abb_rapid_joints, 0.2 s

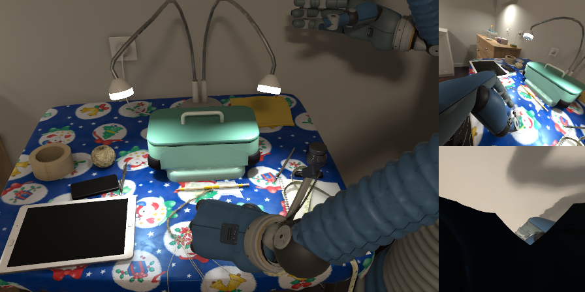R joints 110 -21 18 141 69 113 119, 510 -273 346, 100 3 4, 3 -100 -5, 154, tips 26 -17 196, 37 167 199, 7 168 200, -22 168 194. L joints 90 26 32 68 48 -29 -74, 758 141 38, -23 -64 -74, -95 32 2, 20, tips 26 -44 198, 28 -107 200, 11 -71 104, -18 -67 92. Torso joints 329. Camera 842 759 674, -7 -82 -57, -100 9 -1
T_ROB_R: MoveAbsJ [109.7,-20.9,18.4,140.6,69.2,113.4,118.6], vmax, fine, tool0;
T_ROB_R: g_MoveTo 153.6;
T_ROB_R: Set_thumb [26.3,-17.2,196.4];
T_ROB_R: Set_index [37.1,167.0,198.5];
T_ROB_R: Set_middle [7.0,167.8,199.6];
T_ROB_R: Set_ring [-22.1,168.4,193.7];
T_ROB_L: MoveAbsJ [90.3,26.4,32.1,67.7,47.8,-28.9,-74.4], vmax, fine, tool0;
T_ROB_L: g_MoveTo 19.6;
T_ROB_L: Set_thumb [26.3,-43.6,197.5];
T_ROB_L: Set_index [27.7,-107.2,200.0];
T_ROB_L: Set_middle [11.0,-71.1,104.2];
T_ROB_L: Set_ring [-18.3,-67.5,92.4];
Set_torso [329.3];

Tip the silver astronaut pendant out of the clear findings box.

T_ROB_R: MoveAbsJ [109.5,-20.9,18.3,140.4,69.2,113.5,118.7], vmax, fine, tool0;
T_ROB_L: MoveAbsJ [85.5,26.3,33.2,61.1,48.5,-37.2,-71.6], vmax, fine, tool0;
T_ROB_L: g_MoveTo 4.8;
T_ROB_L: Set_thumb [26.6,-48.2,196.6];
T_ROB_L: Set_index [28.0,-102.8,198.4];
T_ROB_L: Set_middle [11.0,-71.0,104.6];
T_ROB_L: Set_ring [-18.4,-67.7,92.9];
Set_torso [330.7];
